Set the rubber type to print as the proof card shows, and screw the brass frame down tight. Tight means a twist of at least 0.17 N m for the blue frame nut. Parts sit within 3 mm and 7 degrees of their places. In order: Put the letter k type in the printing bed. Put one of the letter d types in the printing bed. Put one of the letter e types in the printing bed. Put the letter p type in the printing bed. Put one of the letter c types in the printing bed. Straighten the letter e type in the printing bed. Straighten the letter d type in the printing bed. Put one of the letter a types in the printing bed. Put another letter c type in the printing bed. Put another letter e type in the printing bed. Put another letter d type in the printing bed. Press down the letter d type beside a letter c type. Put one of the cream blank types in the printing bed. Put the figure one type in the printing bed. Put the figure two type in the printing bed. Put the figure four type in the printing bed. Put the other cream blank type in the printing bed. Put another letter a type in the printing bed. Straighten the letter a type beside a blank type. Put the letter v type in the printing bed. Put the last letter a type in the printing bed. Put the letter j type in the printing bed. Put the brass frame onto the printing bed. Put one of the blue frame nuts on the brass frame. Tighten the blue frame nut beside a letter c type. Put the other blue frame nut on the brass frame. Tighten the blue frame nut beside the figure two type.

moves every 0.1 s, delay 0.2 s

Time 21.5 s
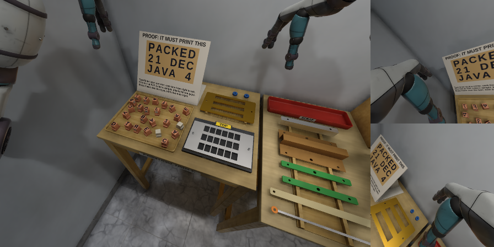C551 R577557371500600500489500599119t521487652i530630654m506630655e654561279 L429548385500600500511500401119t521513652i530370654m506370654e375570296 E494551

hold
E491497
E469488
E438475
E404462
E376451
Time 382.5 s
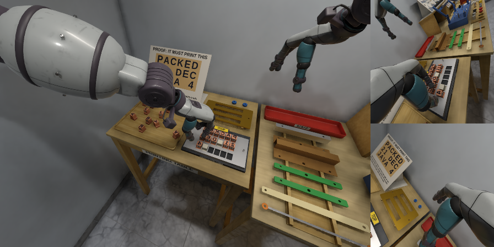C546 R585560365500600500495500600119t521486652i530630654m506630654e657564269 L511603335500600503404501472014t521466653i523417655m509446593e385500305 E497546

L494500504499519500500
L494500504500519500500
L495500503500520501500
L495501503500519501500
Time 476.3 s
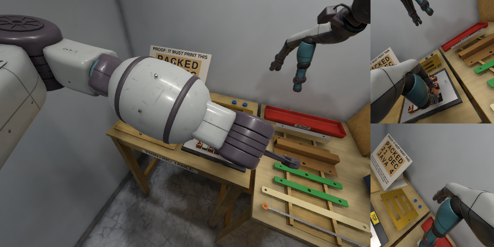C546 R585560365500600500495500600119t521486652i530630654m506630654e657564269 L541605321502600509470510405004t521460653i524425655m509445579e423529326 E497546

L500504500
L500504501
L500505500
L500505500
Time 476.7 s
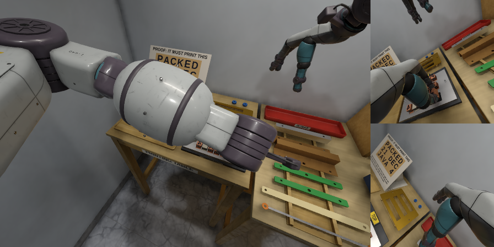C546 R585560365500600500495500600119t521486652i530630654m506630654e657564269 L541606321501600509472509405004t521460653i524425655m509445579e425530327 E497546

L500504500
L500504500
L500504500
L500504500
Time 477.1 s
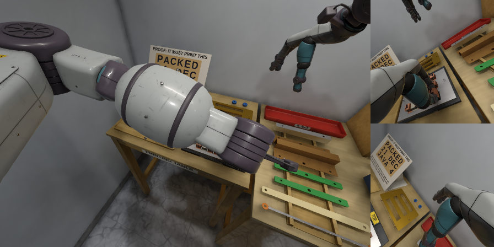C546 R585560365500600500495500600119t521486652i530630654m506630654e656564269 L541608321501600509472509405004t521460653i524425655m509445579e425531327 E497546

L500503501
L500502500
L500501500
L499502499
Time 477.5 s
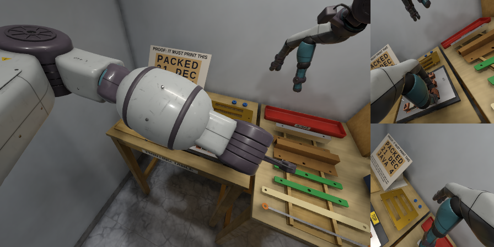C546 R585560365500600500495500600119t521486652i530630654m506630654e657564269 L541610322501600509472509405004t521460653i524425655m509445579e425533327 E497546

hold
L499501499
L499501499
L499502500499500501500
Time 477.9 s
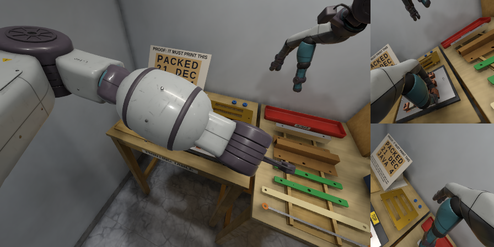C546 R585560365500600500495500600119t521486652i530630654m506630654e656564269 L541610321502600510472510405004t522460653i524425655m509445579e425533327 E497546

L500502500498500501500e502497500
L500500500500500500500
L499500500500500500500
hold
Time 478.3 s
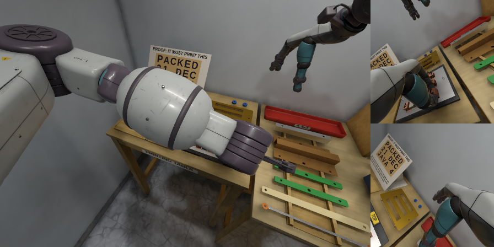C546 R585560365500600500495500600119t521486652i530630654m506630654e657564269 L541610321501600508472508405004t522460653i524425655m509445579e425533327 E497546

hold
L500500500
hold
hold
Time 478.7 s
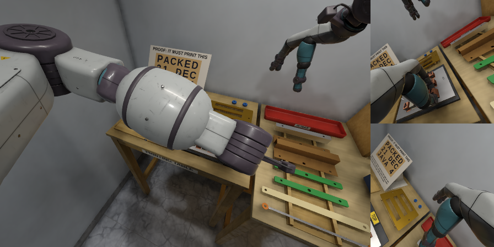C546 R585560365500600500495500600119t521486652i530630654m506630654e656564269 L540610321501600508471508405004t522460653i524425655m509445579e425532327 E497546

Le499504500
L500500499
hold
L500501499
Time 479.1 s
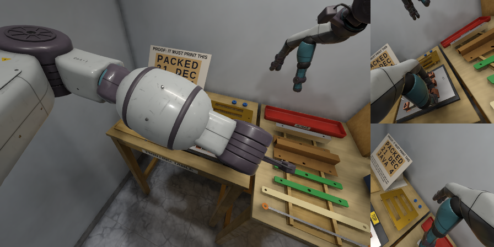C546 R585560365500600500495500600119t521486652i530630654m506630654e656564269 L540610321501600508472508405004t522460653i524425655m509445579e425533327 E497546

L500501499499500500500
L500501500
L500501500499500501500
L500501500499500501500
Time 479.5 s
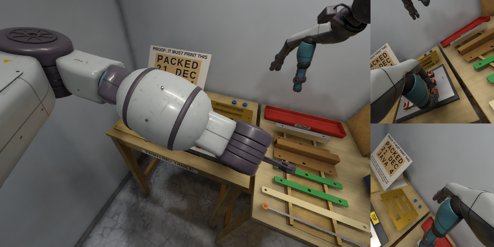C546 R585560365500600500495500600119t521486652i530630654m506630654e656564269 L541611321501600508472508404004t521460653i524425655m509445579e425534327 E497546

L500501500
L500502501499500500500
hold
L500501500499500501500
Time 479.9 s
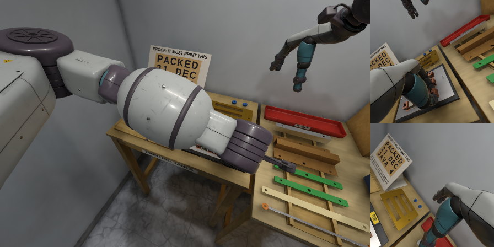C546 R585560365500600500495500600119t521486652i530630654m506630654e656564269 L541611321500600507471507404004t521460653i524425655m509445579e425534327 E497546

hold
hold
L500500500
hold
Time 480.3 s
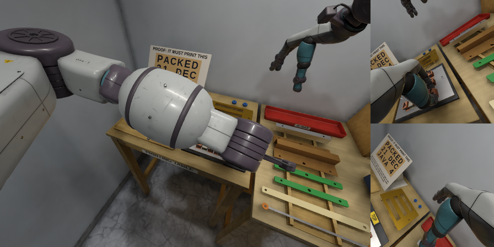C546 R585560365500600500495500600119t521486652i530630654m506630654e656564269 L541611321499600506471505404004t521460653i524425655m509445579e425534327 E497546

Lt502488497i502511497m500499499
Lt501496499i501504499m500499500
Lt500501500i500499500m500501500
Lm500501501
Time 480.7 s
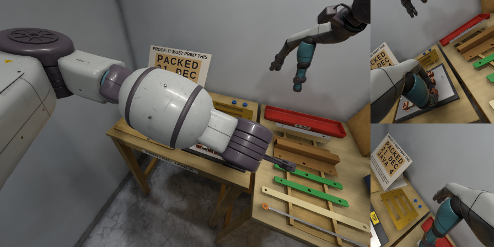C546 R585560365500600500495500600119t521486652i530630654m506630654e657564269 L541611321499600506471505404005t521460653i524425655m509445579e425534327 E497546

Lt500501500
Lt500501500i500500499
Lt500503500i499498500
Lt500504500i499496500
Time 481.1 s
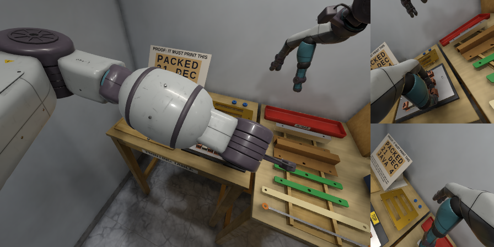C546 R585560365500600500495500600119t521486652i530630654m506630654e657564269 L541611321499600506471505404007t521462653i524423655m509445580e425534327 E497546

hold
Lm500500502
Li500499500m500500505
Li500499500m500500510
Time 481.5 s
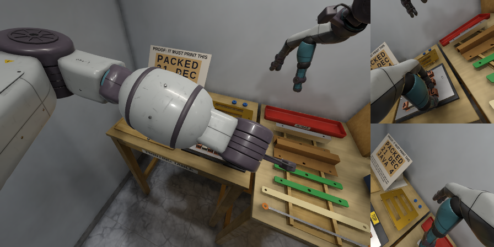C546 R585560365500600500495500600119t521486652i530630654m506630654e657564269 L541611321499600506471505404013t521466653i523420655m509445580e425534327 E497546

hold
Lm500500506
hold
hold
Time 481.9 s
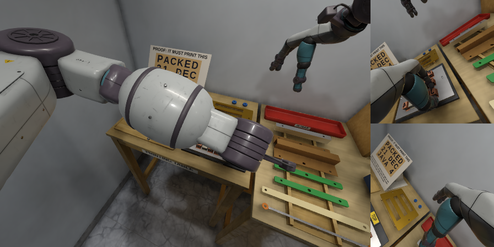C546 R585560365500600500495500600119t521486652i530630654m506630654e657564269 L541611321499600506471505404014t521466653i523419655m509446590e425534327 E497546

L500499500
L500498500
L500495500m499500501
L500494500
L500492500498500500500m500500501
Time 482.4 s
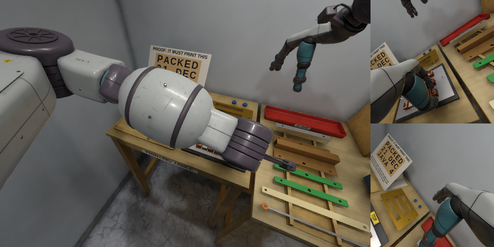C546 R585560365500600500495500600119t521486652i530630654m506630654e657564269 L541611321499600506471505404014t521466653i523418655m509446591e425534327 E497546

L499491501497500499500
L500488504497500499500m500500501e494491498
L501485508497500500500
L503486516498501500500
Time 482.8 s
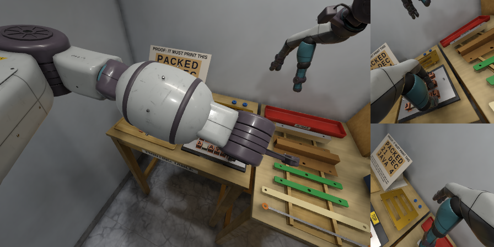C546 R585560365500600500495500600119t521486652i530630654m506630654e656564269 L541608321500600504471503404014t521466653i523418655m509446592e424532327 E497546

L504491522498501500500
L505496531499502500500e495497499
L507499539
L508500544500502500500e498500500
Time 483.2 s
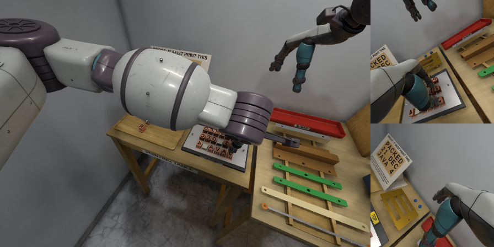C546 R585560365500600500495500600119t521486652i530630654m506630654e657564269 L542603327500600500470500404014t521466653i523418655m508446593e422530326 E497546

L509499547500503499500
L509500549500503499500e502501500
L509502548500503499500
L509501548501503499500
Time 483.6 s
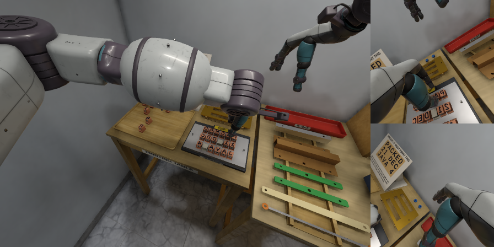C546 R585560365500600500495500600119t521486652i530630654m506630654e656564269 L545602345500600499467499406014t521466653i523418655m508446593e422529326 E497546

L508502548501503499500e510505503
L508501547501503499500
L508504543
L506506536501502500500e512505502
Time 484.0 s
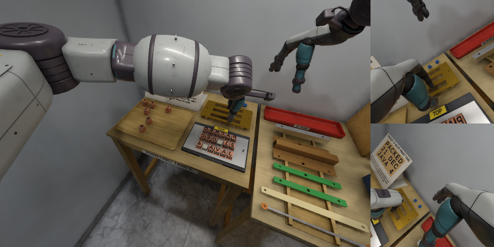C546 R585560365500600500495500600119t521486652i530630654m506630654e657564269 L549603365500600499463499407014t521466653i523418655m508446593e425530327 E497546

L504510528501502500500
L503510519
L501511512
L501507506
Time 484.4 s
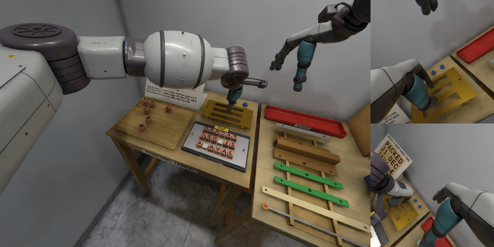C546 R585559365500600500495500600119t521486652i530630654m506630654e656564269 L552604381499600499460498408014t521466653i523418655m508446593e430532328 E497546

L500504501
L500502499
hold
hold
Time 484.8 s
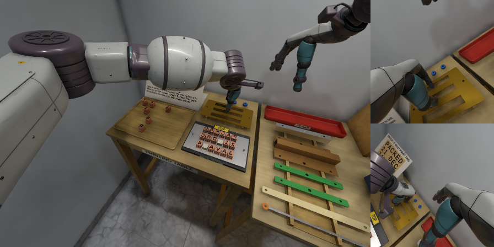C546 R585560365500600500495500600119t521486652i530630654m506630654e656564269 L552608384500600499460499408014t521466653i523418655m508446593e431535328 E497546

hold
Lt500507501i499489500m500499504
Lt499531502i499463497m498486525
Lt500557492i502443488m497447545
Lt499561481i506442479m497418537
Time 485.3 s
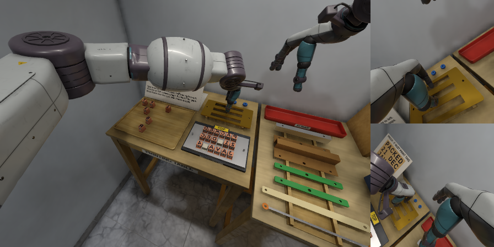C546 R585560365500600500495500600119t521486652i530630654m506630654e656564269 L552608384500600499460499408016t521468653i523416655m508446594e431535328 E497546

Lt498545478i507464483m500419512
Lt500524483i505479487
Lt502509491m501476492
Lm500488494
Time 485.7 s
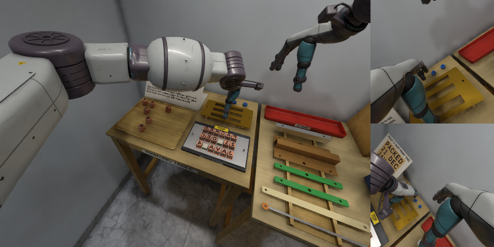C546 R585560365500600500495500600119t521486652i530630654m506630654e656564269 L552608384500600499460499408119t520535639i528349637m505366641e431535328 E497546

Lt501501498
Lt500499500i500503502m500500501
L500501500t500495504i500507506m500505506
L500502500501501500500t500492508i500510509m500509509
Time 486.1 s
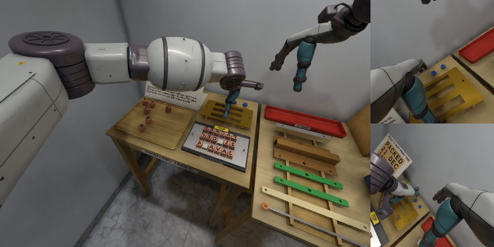C546 R585560365500600500495500600119t521486652i530630654m506630654e656564269 L552608384500600499460499408119t522544630i530340631m506341632e431535328 E497546

L501505500t500489509i500510509m500510509
L501507500t500489509i500511509m500511509
L501508500t500489507i500506504m500505504
L500508500t500493505i500506504m500505504e500502500
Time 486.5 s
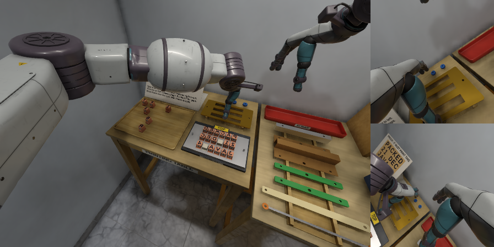C546 R585560365500600500495500600119t521486652i530630654m506630654e657564269 L552609384500600500459500409119t522536637i530350640m506349641e431536328 E497546

L499508500t500495503m500504503
L499507500t500505498i500502501m500502500
L499505500t500509494m500502500
L500503500t500505497i500501501m500501501
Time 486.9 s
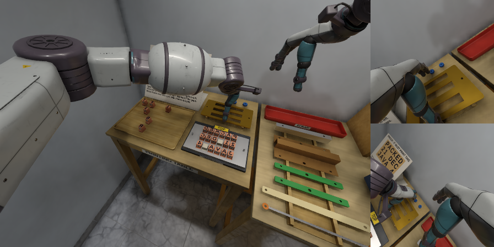C546 R585559365500600500495500600119t521486652i530630654m506630654e656564269 L552612384500600500459500409119t522525646i530358646m506357647e431537328 E497546

L500502500t500497501
hold
Lt500495503
Lt500496501i500503501m500502500
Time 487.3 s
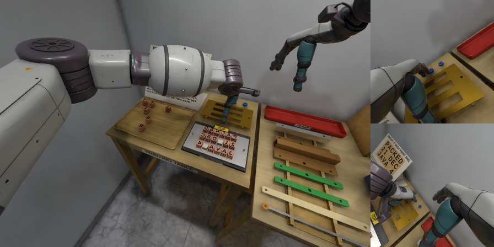C546 R585559365500600500495500600119t521486652i530630654m506630654e656564269 L552614384500600500459500409119t522530643i529359647m506359648e431538328 E497546

Lt500499500i500501501m500502501
L500501500t500497502i500502502m500502502
L501502500t500499501i501500500m499500500
L501503500500500499500t500494502i500504501m500502500
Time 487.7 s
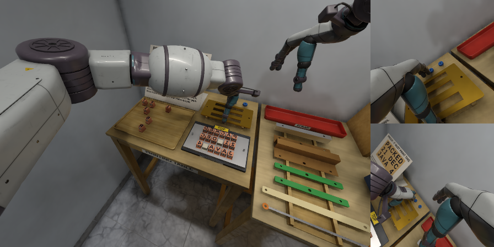C546 R585559365500600500495500600119t521486652i530630654m506630654e656564269 L552614384500600500459500409119t522524645i529361648m506360648e431538328 E497546

L501504500501500499500t500500501i500501500m500501500
L501506500t500501500m500499500
L501506500t500496501i500502501m500501500
L501505501t500499501i500499500m500499500
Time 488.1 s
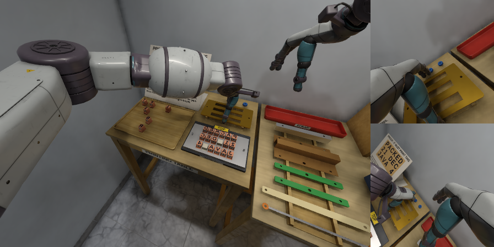C546 R585559365500600500495500600119t521486652i530630654m506630654e656564269 L552615384501600501459501409119t521521647i530364649m506362649e431539328 E497546

L500504501t500495502i500501500m500501500
L500504500t500491503i500504501m500503501
Lt500502499i500499500m500500501
L500502500
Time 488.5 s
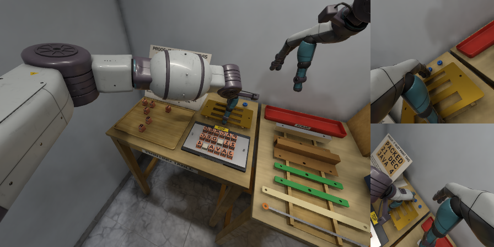C546 R585559365500600500495500600119t521486652i530630654m506630654e656564269 L553617384501600501459501409119t521520648i530364649m506361649e431541328 E497546

Lt500505498
hold
Lt500501500
Lt500499501
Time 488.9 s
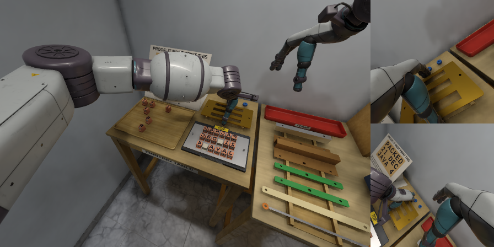C546 R585559365500600500495500600119t521486652i530630654m506630654e656564269 L553618384501600501459501409119t521522647i530363649m506361650e431542328 E497546

hold
L500501500t500498501i500502501m500502501
Lt500495503i500505503m500506503
Lt500495503i500505503
Lt500494503i500506503m500505503
Lt501499500i500506503m500505502
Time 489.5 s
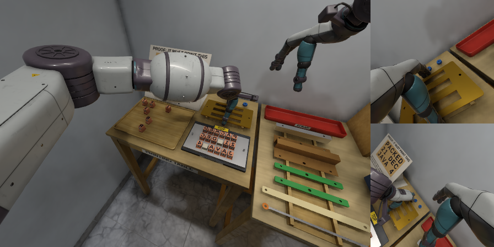C546 R585559365500600500495500600119t521486652i530630654m506630654e656564269 L553618384501600501459501409119t521520649i530364650m506364651e431542328 E497546

Li500501500m500505501
Lt500491503i500505501m500502500
Lt500476507i500512504m500505501
Lt500462508i500520505m500509501
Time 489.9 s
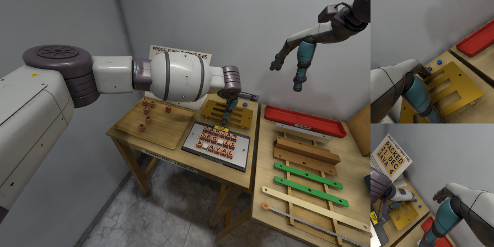C546 R585559365500600500495500600119t521486652i530630654m506630654e656564269 L553618384501600501459502409119t521520649i530368653m506369654e431542328 E497546

Lt501456507i500524505m500512501
Lt501458506
Lm500513501
hold
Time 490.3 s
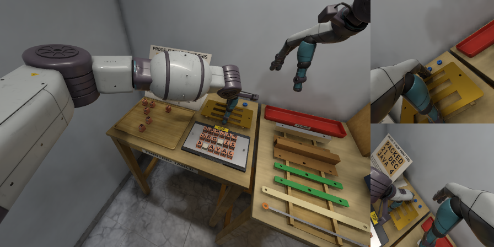C546 R585559365500600500495500600119t521486652i530630654m506630654e657564269 L553618384501600501459501409119t521517651i530369653m506369654e432541328 E497546

hold
L500502500e500497500
L500501500
L500500500
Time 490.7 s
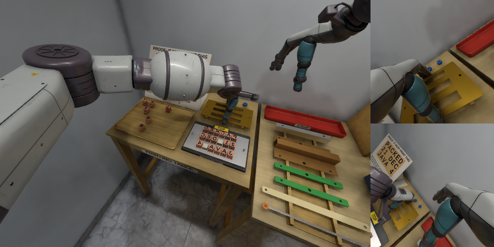C546 R585559365500600500495500600119t521486652i530630654m506630654e657564269 L553618384501600500459501409119t521517651i530369653m506369654e432541328 E497546

L500498500
L501496500
L501494500
L501494500
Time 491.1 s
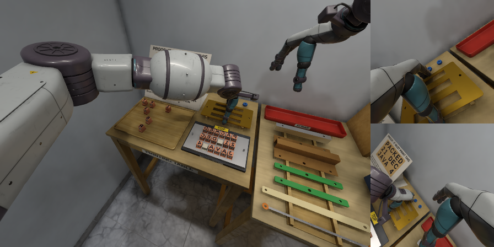C546 R585560365500600500495500600119t521486652i530630654m506630654e656564269 L553617384501600500459500409119t521516651i530369653m506369654e432540328 E497546

L500495500
L499502500t502466502i499521502m500513500
L500505502t502478499i500512500m500510500
L500505503t502481498i500509499m500508500
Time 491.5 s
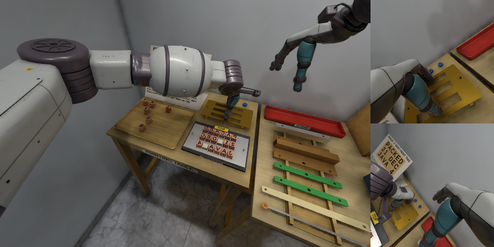C546 R585559365500600500495500600119t521486652i530630654m506630654e657564270 L553613384501600500459500409081t521488656i530392658m506382655e432539329 E497546

Lt502471489i500527492m500527497
Lt502468488i500529492m500530497
Lt502471489i500524493m500525496
Li500524494
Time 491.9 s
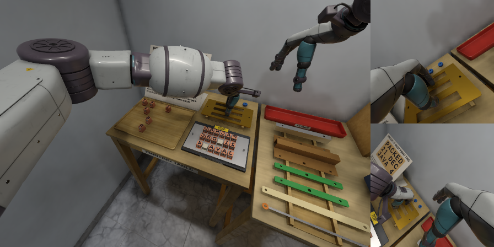C546 R585560365500600500495500600119t521486652i530630654m506630654e657564269 L553614384501600501459501409040t522466653i529408655m506403654e431539328 E497546

Lt502471490i500522494m500516497
L499501499t501489498i500505499m500501500
L499499499t499525501i500473500m500479501
Lt499548495i500456495m500459497
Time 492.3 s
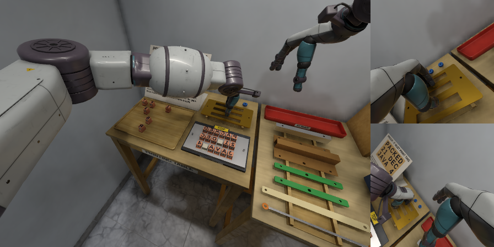C546 R585560365500600500495500600119t521486652i530630654m506630654e656564269 L553614384501600502459502409040t522469653i530412655m506407654e431539328 E497546

L500499500t500555492i500455493
Lm500477495
Lm500490496
Lt500502499m500495498
